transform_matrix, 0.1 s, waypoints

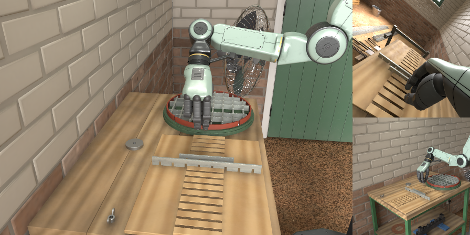R 568 -78 86, -1 0 -100, 32 95 0, 8, tips 19 43 149, 30 69 150, 8 70 150, -13 49 80. Base. Camera 776 733 514, -14 -88 -44, -99 16 -1
matrix: -0.948 0.317 -0.006 0.568 0.317 0.948 0.004 -0.078 0.007 0.002 -1.000 0.086; gripper: 0.008; thumb: 0.019 0.043 0.149; index: 0.030 0.069 0.150; middle: 0.008 0.070 0.150; ring: -0.013 0.049 0.080
base: 0.000 0.000 0.000

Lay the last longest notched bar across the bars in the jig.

matrix: -0.952 0.307 0.007 0.582 0.307 0.951 0.021 -0.036 0.000 0.022 -1.000 0.083; gripper: 0.007; middle: 0.008 0.069 0.149
base: 0.000 0.000 0.001
